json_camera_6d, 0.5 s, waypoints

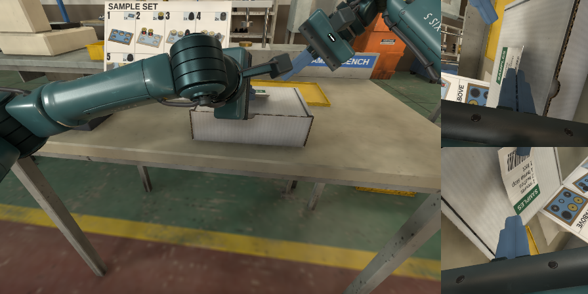R 152 -168 465, -62 48 63, -70 -69 -17, 0. L 62 -112 430, 42 -9 90, -5 99 13, 0. Base. Head 7 36. Camera 262, 0 -81 -58
{"right": {"position": [0.152, -0.168, 0.465], "rotation": [-0.355, 0.542, -0.762, -0.702, -0.693, -0.166], "gripper": 0.000}, "left": {"position": [0.062, -0.112, 0.430], "rotation": [0.907, 0.101, -0.409, -0.053, 0.991, 0.126], "gripper": 0.000}, "base": [0.000, 0.000, 0.000], "head": [0.122, 0.621]}

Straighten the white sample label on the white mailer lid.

{"right": {"position": [0.152, -0.168, 0.465], "rotation": [-0.355, 0.542, -0.762, -0.702, -0.693, -0.166], "gripper": 0.000}, "left": {"position": [0.062, -0.110, 0.431], "rotation": [0.907, 0.094, -0.411, -0.053, 0.992, 0.110], "gripper": 0.000}, "base": [0.000, 0.000, 0.000], "head": [0.121, 0.621]}
